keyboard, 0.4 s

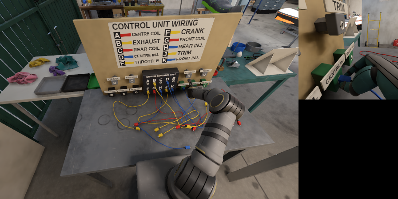R 351 643 682, -10 65 75, 99 0 13, 2, tips 11 29 104, 14 50 105, 5 38 53. Base. Head -8 49. Camera 706, 0 75 66, 100 0 0

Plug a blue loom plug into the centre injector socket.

> d2 f1 s10 x2 thumb -4 -15 7 index -3 16 8
